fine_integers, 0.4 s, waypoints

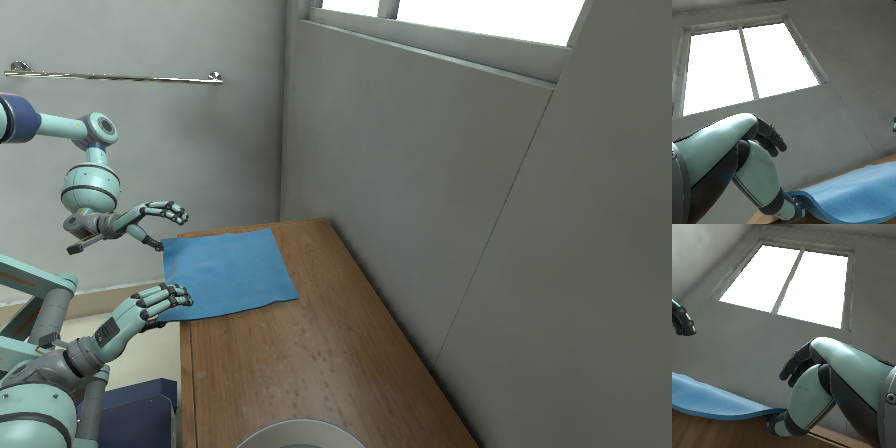R 411 -95 29, 81 44 -39, 43 0 90, 48, tips 15 16 124, 21 79 126, 4 78 125, -13 80 122. L 412 121 49, 81 -43 -39, -44 -1 -90, 70, tips 15 -4 125, 21 -89 126, 4 -90 125, -12 -90 121. Camera 473 -627 548, 37 76 -53, 92 -37 11
41137,-9515,2873,13672,18332,13755,4797,1548,1552,12407,2115,7932,12554,403,7766,12511,-1268,8027,12208,41184,12137,4910,-13883,18307,-13765,7025,1498,-408,12466,2123,-8903,12572,395,-8963,12532,-1229,-8966,12146

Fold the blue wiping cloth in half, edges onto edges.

40831,-9482,2482,13679,18337,13755,3530,1451,2078,12408,2113,7029,12556,405,6950,12511,-1267,7268,12110,41880,11130,4993,-13885,18311,-13755,7000,1496,-426,12468,2119,-8889,12573,398,-8964,12528,-1227,-8967,12142
